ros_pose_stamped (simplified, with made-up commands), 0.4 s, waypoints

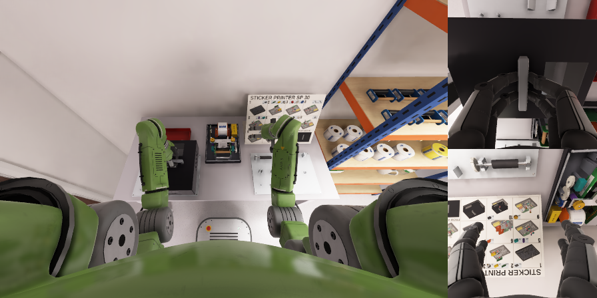R 543 -205 207, 55 0 -84, -1 100 0, 126, tips 18 -74 147, 18 74 147, -18 74 147, -18 -74 147. L 416 256 140, 0 0 -100, 100 0 0, 9, tips 18 13 146, 18 -12 146, -18 -11 146, -18 14 146. Base. Head 0 60. Camera 100 1 814, 50 0 -87, 0 -100 0
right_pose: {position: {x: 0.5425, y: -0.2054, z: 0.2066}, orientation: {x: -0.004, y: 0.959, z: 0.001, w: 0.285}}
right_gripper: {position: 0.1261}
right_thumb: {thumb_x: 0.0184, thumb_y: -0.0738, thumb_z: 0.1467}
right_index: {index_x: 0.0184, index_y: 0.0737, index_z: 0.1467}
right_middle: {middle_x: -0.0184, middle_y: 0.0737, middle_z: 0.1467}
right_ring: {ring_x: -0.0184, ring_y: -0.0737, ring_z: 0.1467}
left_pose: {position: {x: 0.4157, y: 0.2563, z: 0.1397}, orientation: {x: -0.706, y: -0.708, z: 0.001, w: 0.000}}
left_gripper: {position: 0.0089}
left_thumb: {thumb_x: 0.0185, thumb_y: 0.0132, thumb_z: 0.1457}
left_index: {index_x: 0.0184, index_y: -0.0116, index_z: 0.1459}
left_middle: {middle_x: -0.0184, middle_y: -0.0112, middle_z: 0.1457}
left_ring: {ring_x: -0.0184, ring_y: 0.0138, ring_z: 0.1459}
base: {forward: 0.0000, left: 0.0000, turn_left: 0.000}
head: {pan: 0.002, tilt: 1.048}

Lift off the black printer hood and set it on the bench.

right_pose: {position: {x: 0.5427, y: -0.2055, z: 0.2066}, orientation: {x: -0.004, y: 0.958, z: 0.001, w: 0.285}}
right_index: {index_x: 0.0184, index_y: 0.0736, index_z: 0.1467}
right_middle: {middle_x: -0.0184, middle_y: 0.0736, middle_z: 0.1467}
left_pose: {position: {x: 0.4141, y: 0.2558, z: 0.1357}, orientation: {x: -0.706, y: -0.708, z: 0.000, w: -0.002}}
left_gripper: {position: 0.0001}
left_thumb: {thumb_x: 0.0184, thumb_y: -0.0163, thumb_z: 0.1282}
left_index: {index_x: 0.0184, index_y: 0.0323, index_z: 0.1120}
left_middle: {middle_x: -0.0184, middle_y: 0.0315, middle_z: 0.1142}
left_ring: {ring_x: -0.0184, ring_y: -0.0283, ring_z: 0.1174}
base: {forward: -0.0004, left: 0.0000, turn_left: 0.000}
